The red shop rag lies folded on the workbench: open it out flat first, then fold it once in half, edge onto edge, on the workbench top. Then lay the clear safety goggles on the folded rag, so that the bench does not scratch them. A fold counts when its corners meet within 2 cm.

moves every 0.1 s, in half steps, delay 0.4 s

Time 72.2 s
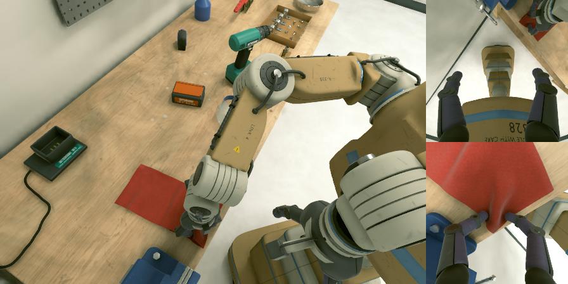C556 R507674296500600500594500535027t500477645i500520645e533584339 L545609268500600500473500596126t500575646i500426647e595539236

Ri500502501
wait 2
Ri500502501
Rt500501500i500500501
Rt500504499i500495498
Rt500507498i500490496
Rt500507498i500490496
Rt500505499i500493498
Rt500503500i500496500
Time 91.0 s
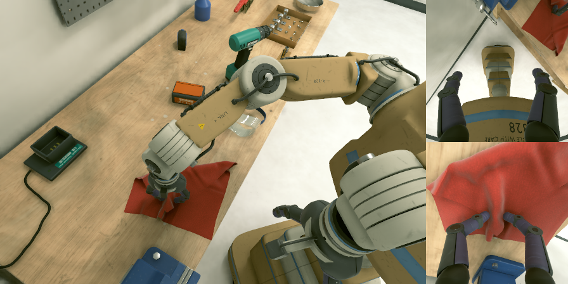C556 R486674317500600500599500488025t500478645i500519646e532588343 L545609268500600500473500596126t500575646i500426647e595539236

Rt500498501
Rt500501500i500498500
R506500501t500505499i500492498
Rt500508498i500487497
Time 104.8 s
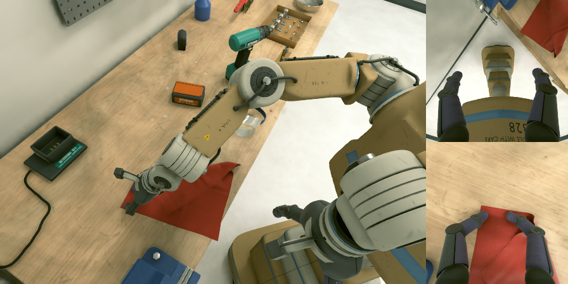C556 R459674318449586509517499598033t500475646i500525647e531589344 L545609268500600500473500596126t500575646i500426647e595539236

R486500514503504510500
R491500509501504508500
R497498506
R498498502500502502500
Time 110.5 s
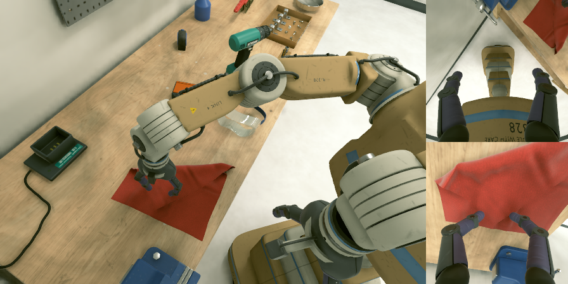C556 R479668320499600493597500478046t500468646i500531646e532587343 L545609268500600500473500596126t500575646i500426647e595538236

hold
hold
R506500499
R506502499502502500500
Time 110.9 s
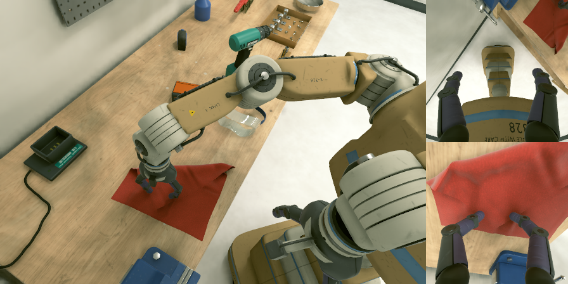C556 R479673320498600493598500478046t500468646i500531646e531590345 L545609268500600500473500596126t500575646i500426647e595538236

R508504499
R508504499
R506504501
R506504501
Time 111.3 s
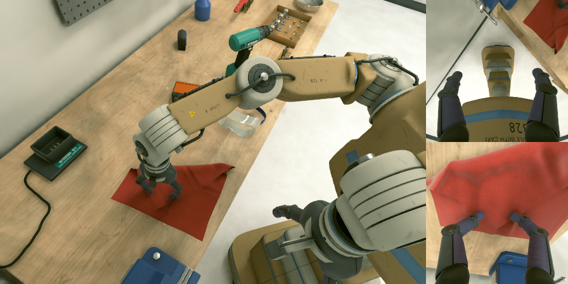C556 R479673320498600493597500478046t500468646i500531646e531590345 L545609268500600500473500596126t500575646i500426647e595538236

R506496499
hold
hold
hold
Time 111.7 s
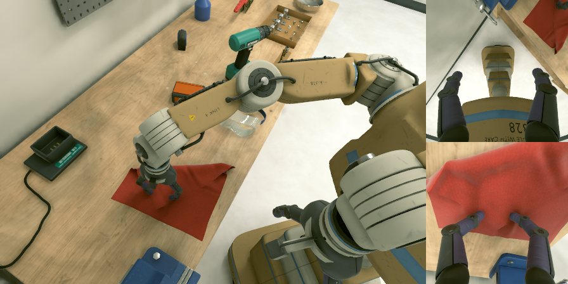C556 R480674320498600493597500477046t500468646i500531646e531591343 L545609268500600500473500596126t500575646i500426647e595538236

hold
hold
hold
R506498501
hold
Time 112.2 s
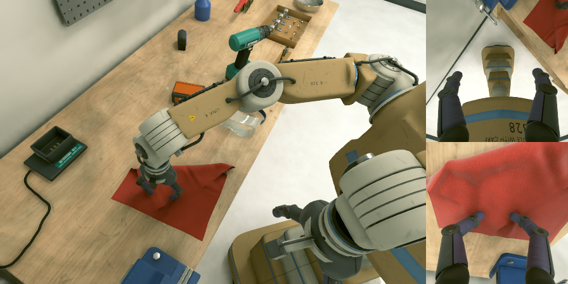C556 R480674320498600494597500477046t500469646i500531646e531591343 L545609268500600500473500596126t500575646i500426647e595538236

hold
R506500501t500502500i500497500
Rt500506499i500492499
R506498501t500509498i500487497
Rt500509498i500487497
Rt500507499
Rt500494502i500508503
Ri500510503
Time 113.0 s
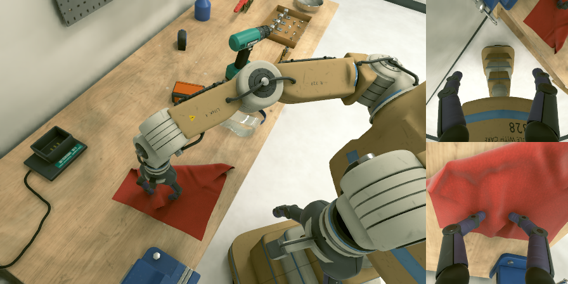C556 R480674320498600493597500477038t500472645i500527646e531591343 L545609268500600500473500596126t500575646i500426647e595538236

hold
Rt500496501i500504501
Ri500503500
Rt500497500i500503500
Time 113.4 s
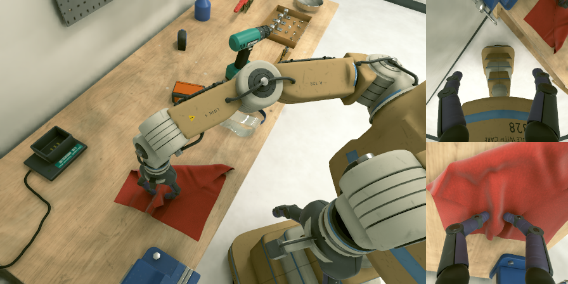C556 R479674320498600494597500477030t500476645i500522645e531591343 L545609268500600500473500596126t500575646i500426647e595538236

Ri500504500
Ri500503501
hold
R506494501
R506486501
R506476499500502500500i500499500
R508466499500506500500t500504499i500493498
R508466499500512500500t500501500i500498500
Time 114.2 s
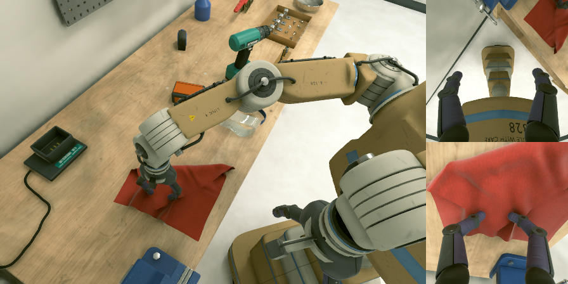C556 R479674320498600493597500477041t500470646i500528646e531591343 L545609268500600500473500596126t500575646i500426647e595538236

R508472499500522500500t500502500i500497500
R508486499500530500500i500502501e501490504
R508494499500534500500i500501500e499496504
R508496499500536500500e498498502
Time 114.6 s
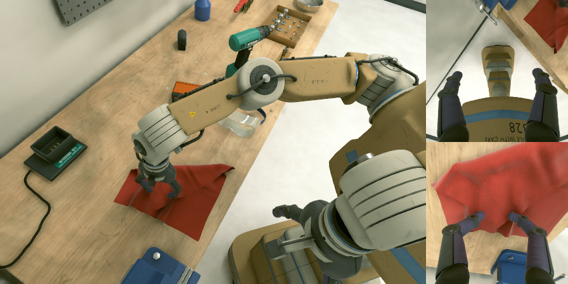C556 R479670320498600493597500475040t500470646i500527646e531589344 L545609268500600500473500596126t500575646i500426647e595538236

R506496499500538502500
R506496499500538502500
R508498499500538500500
R506498497500538500500e501500492
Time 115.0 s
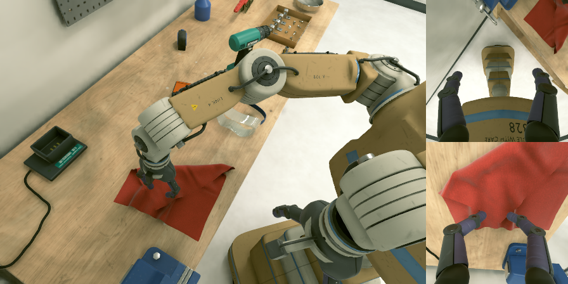C556 R479667319497600494590500457037t500472646i500526647e531586345 L545609268500600500473500596126t500575646i500426647e595538236

R506498497500536500500
R506496497500536500500
R506498497500536500500
R506498497498536502500
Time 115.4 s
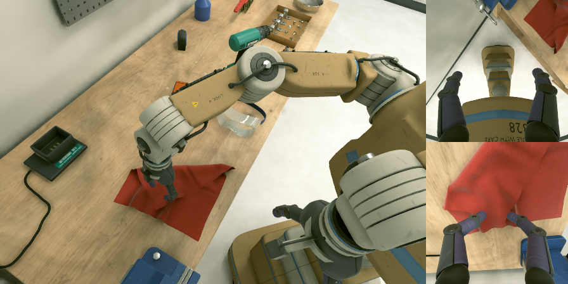C556 R479667319495600495574501433038t500472646i500527647e531586346 L545609268500600500473500596126t500575646i500426647e595538236

R508498499500538502500e500500498
R506496499500538500500e501496490
R506496497500538500500
R506498497500538500500
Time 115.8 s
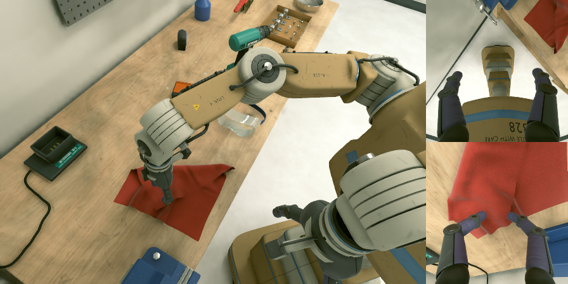C556 R479667319494600497554500416038t500472646i500527647e531586345 L545609268500600500473500596126t500575646i500426647e595539236

R506498497500536502500e502502488
R506498499500536502500
R506496499500536500500
R506498497500538500500e503504479
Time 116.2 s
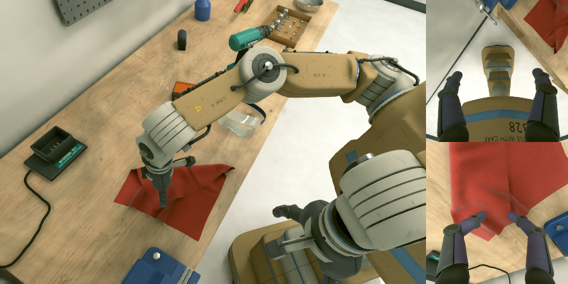C556 R479667318492600498528501404038t500472646i500527647e531586345 L545609268500600500473500596126t500575646i500426647e595539236

R506496497500536502500
R506496499500530500500
R504496499498524500500
R506498499500514500500
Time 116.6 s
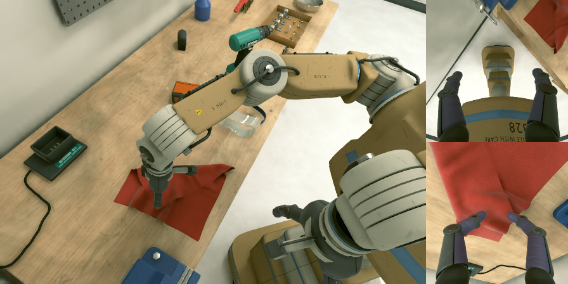C556 R479667318492600500501501400038t500472646i500527647e532586343 L545609268500600500473500596126t500575646i500426647e595539236

R506498501500506500500
hold
hold
R508502499
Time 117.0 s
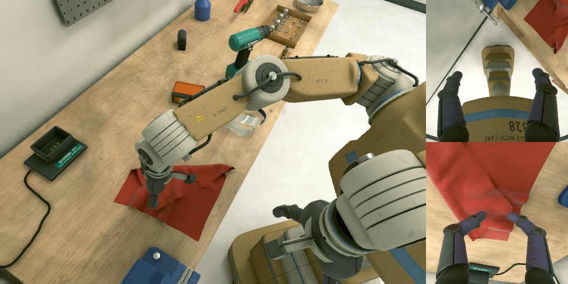C556 R479667318492600502478500402038t500472646i500527647e532586341 L545609268500600500473500596126t500575646i500426647e596539236

R508508499500500502500
R506516501
R506520501
R506518501
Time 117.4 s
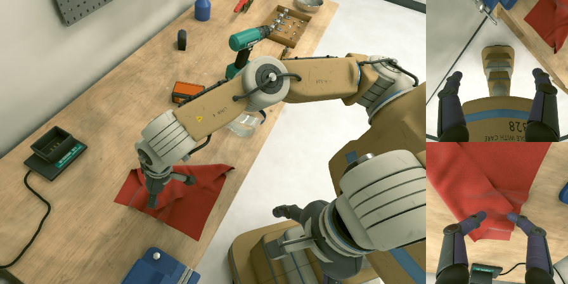C556 R479667318492600502476500403038t500472646i500527647e532587341 L545609268500600500473500596126t500575646i500426647e596539236

R506512501
R506504499
hold
hold
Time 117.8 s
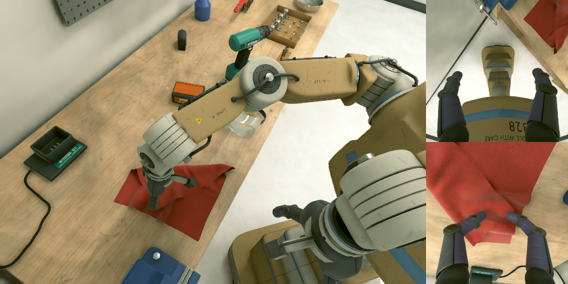C556 R479671318492600502475500403038t500472646i500527647e532588342 L545609268500600500473500596126t500575646i500426647e596539236

hold
R506498501
R506500501
R506504501
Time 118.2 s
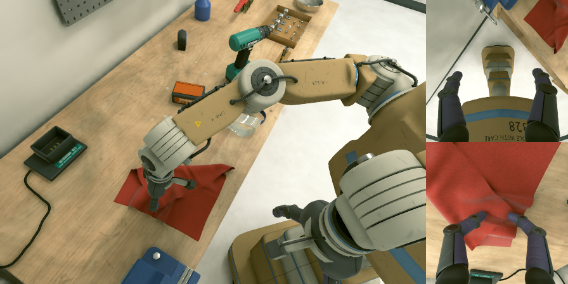C556 R479673318491600502476500403038t500472646i500527647e532590342 L545609268500600500473500596126t500575646i500426647e596539236

R506504501
R506504501
R506504501
R506496499
R506496501
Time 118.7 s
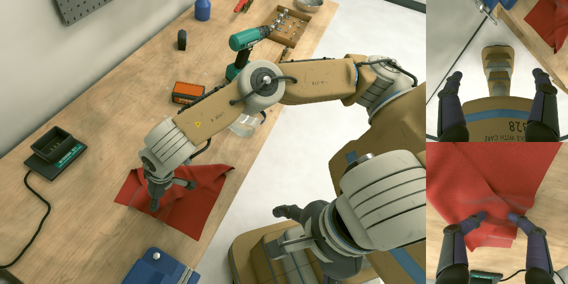C556 R480674318491600502476500403038t500472646i500527647e532590342 L545609268500600500473500596126t500575646i500426647e596539236

hold
hold
hold
hold
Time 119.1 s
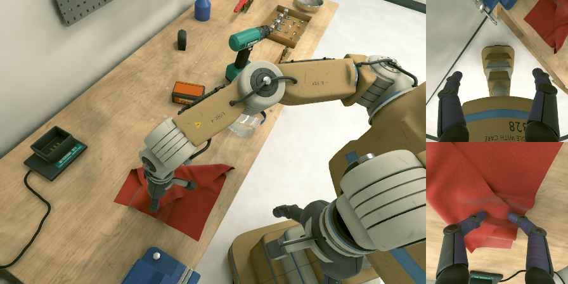C556 R480674318491600502476500403038t500472646i500527646e532591342 L545609268500600500473500596126t500575646i500426647e596539236

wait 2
R506498501
R506500501
Rt500503500i500497500
Rt500504500i500496500
Rt500504500i500496500
Rt500504500i500496500
Rt500504500i500496500
Rt500504500i500496500
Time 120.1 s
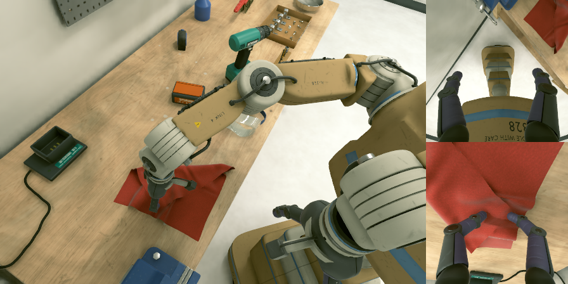C556 R480674318491600502476500403035t500474646i500526646e532591342 L545609268500600500473500596126t500575646i500426647e596539236

Rt500504500i500496500
R506500499t500504500i500496500
Rt500504500
Rt500504500i500502500
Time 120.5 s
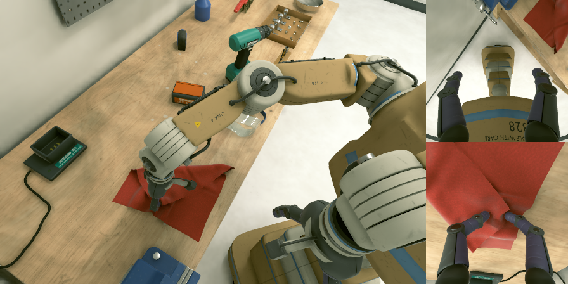C556 R480674318491600502476500403026t500479646i500522646e532591342 L545609268500600500473500596126t500575646i500426647e596539236

Rt500504501
Rt500504501i500502501
Rt500505500i500502501
Rt500506500
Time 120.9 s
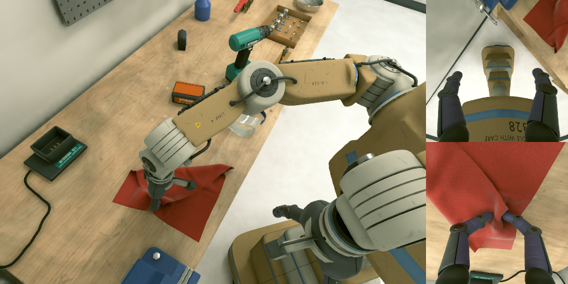C556 R480674318491600502475500403018t500483646i500518646e532591342 L545609268500600500473500596126t500575646i500426647e596539236

Rt500506500
R506500499t500505500
Rt500505500
Rt500505500
R506498499t500503500i500500501
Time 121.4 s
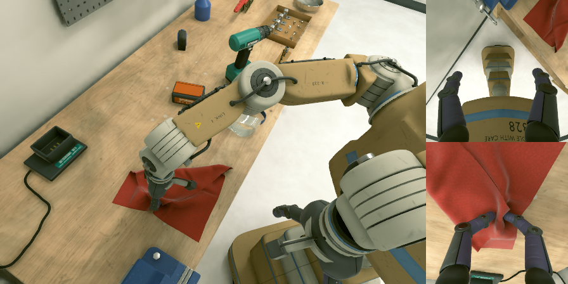C556 R480674318491600502475500403014t500490646i500520646e532591342 L545609268500600500473500596126t500575646i500426647e595539236

Rt500502499i500494499
R504500499t500505497i500489497
Rt500508496i500486495
hold
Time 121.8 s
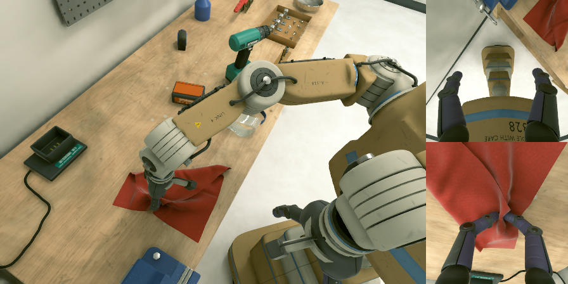C556 R480674318491600502475500403007t500497646i500520646e532591342 L545609268500600500473500596126t500575646i500426647e595539236

hold
hold
hold
hold
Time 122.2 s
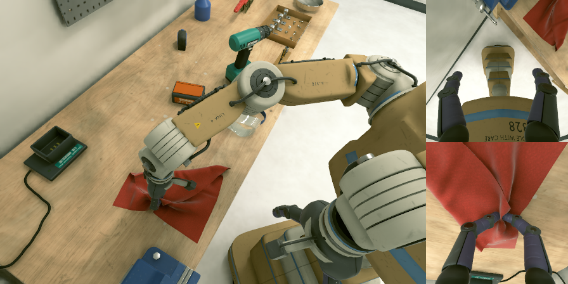C556 R479674318491600502475500403001t500499645i500516646e532591342 L545609268500600500473500596126t500575646i500426647e596539236

hold
R506500501
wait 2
R506494499
R506492499
Rt500500499i500493498
R506494501t500492500i500496500
R506494501t500475501i500511501
Rt500474500i500514501
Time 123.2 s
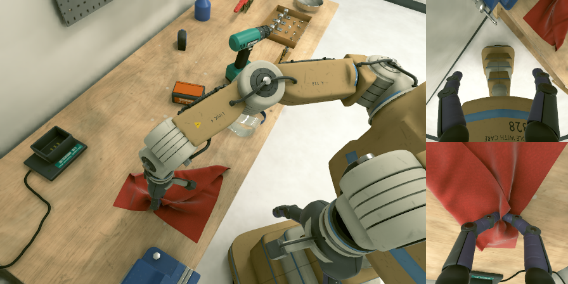C556 R479674318491600502476500403001t500499645i500516646e532591342 L545609268500600500473500596126t500575646i500426647e596539236

Rt500483500
hold
Ri500502500
hold
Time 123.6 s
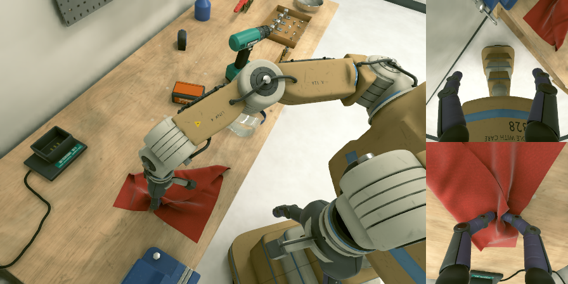C556 R480674318491600502476500403021t500482646i500519646e532590342 L545609268500600500473500596126t500575646i500426647e596539236

hold
hold
R508492499
R510486499
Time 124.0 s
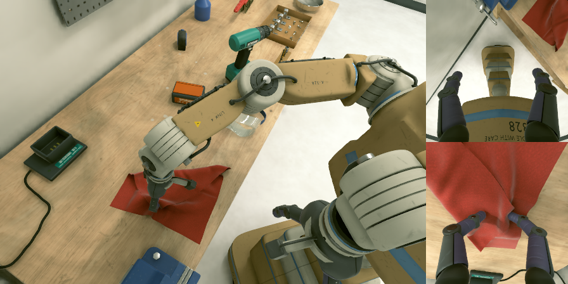C556 R479674318491600502476500403041t500471646i500528647e532590342 L545609268500600500473500596126t500575646i500426647e596539236

R512476496
R514468496
R514466496e502474502
R514468496
R514474496
R510482497
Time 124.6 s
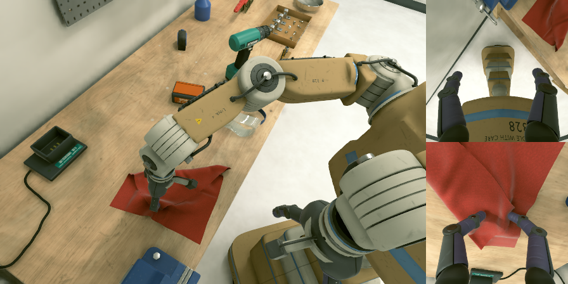C556 R480671318491600502475500403041t500471646i500528647e532588343 L545609268500600500473500596126t500575646i500426647e596539236

hold
hold
hold
hold
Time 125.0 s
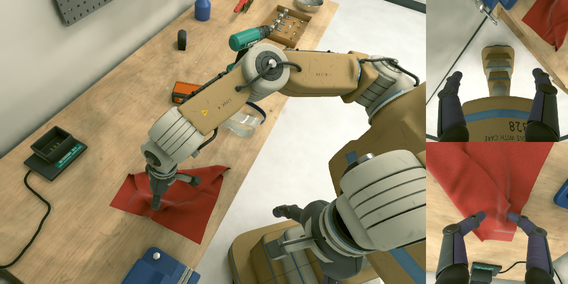C556 R482665316491600502476500403041t500471646i500528647e532583345 L545609268500600500473500596126t500575646i500426647e596539236

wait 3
R504496499500506500500t500488500i500512500
R502496502498512500500t500476500i500524500
R500496502496520501500
R499496504494528501500e500502500
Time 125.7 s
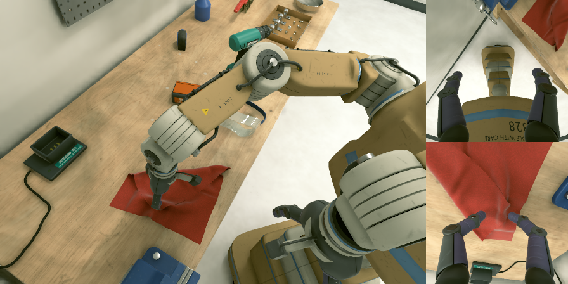C556 R482664316491600502476500403041t500471646i500528647e532583345 L545609268500600500473500596126t500575646i500426647e596539236

R497494505492532499500t500497500
R497494505492534499500
R497494505492536499500
R497494505492538499500
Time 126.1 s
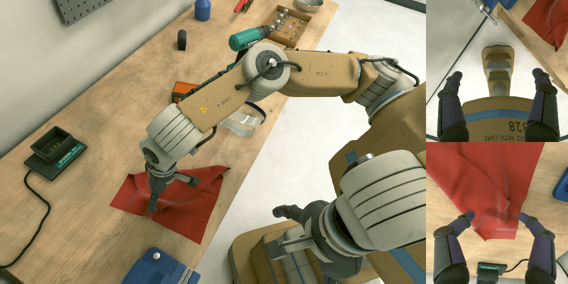C556 R481664317492600501465498406084t500449646i500549647e532583345 L545609268500600500473500596126t500575646i500426647e596539236

R499494504492536499500e499498506
R499496504492536499500
R499494504492536499500
R497494505492536499500
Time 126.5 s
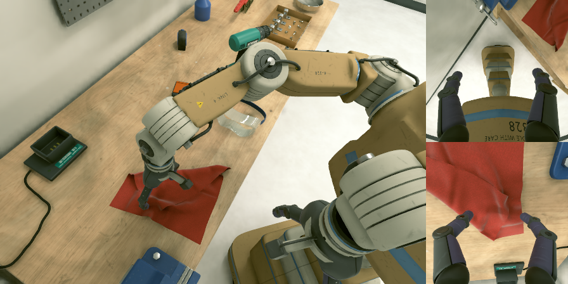C556 R479663318492600497442493419088t500447646i500552647e532584346 L545609268500600500473500596126t500575646i500426647e596539236

R497494505492536499500
R499496504492536499500e499502508
R499496504494534501500
R497494505492536501500
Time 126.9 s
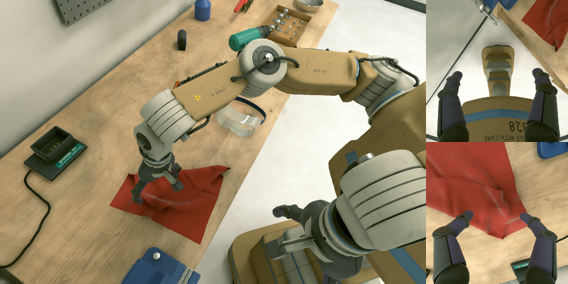C556 R478663318492599493423489438088t500448646i500552647e531584348 L545609268500600500473500596126t500575646i500426647e596539236

R499494504492536499500
R499494504492536499500
R498494502492536499500
R497494505492534499500
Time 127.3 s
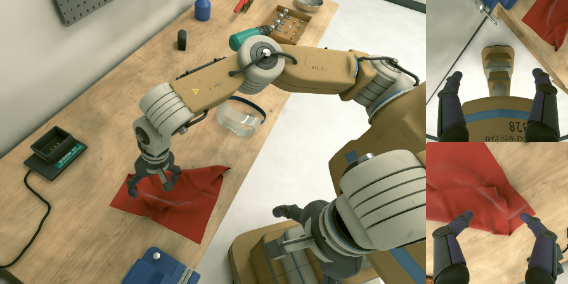C556 R476663319490599490409487461088t500448646i500552647e531584351 L545609268500600500473500596126t500575646i500426647e596539236

R497494505492534499500
R499494504492536499500
R499494504492536499500
R498496502492536501500
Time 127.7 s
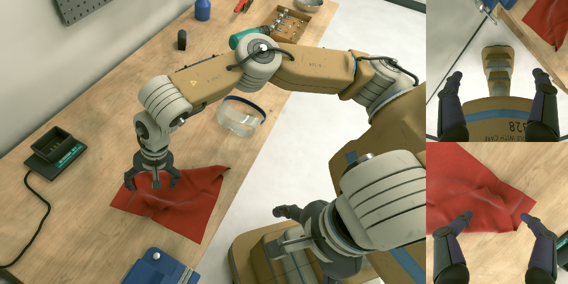C556 R475662320488598487402486487088t500448646i500552647e530585354 L545609268500600500473500596126t500575646i500426647e595539236

R498496502494536501500
R497494505494536499500
R496494503492534499500
R498494502492530499500
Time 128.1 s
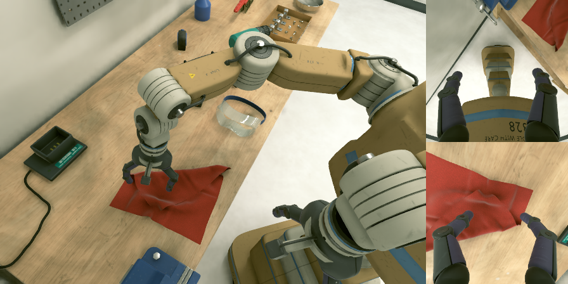C556 R473661321485598485402487514088t500448646i500552647e530586357 L545609268500600500473500596126t500575646i500426647e595539236

R500496502494522501500
R502496502498516500500
hold
R504496499500502500500
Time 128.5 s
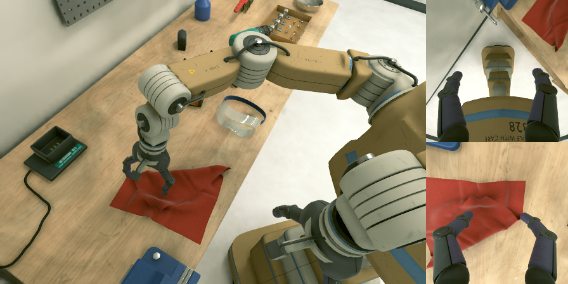C556 R471661322481597484409489540088t500448646i500552647e530588360 L545609268500600500473500596126t500575646i500426647e595539236

hold
hold
R508496497502494502500t500509500i500494500
R509498495504488501500t500515500i500488500
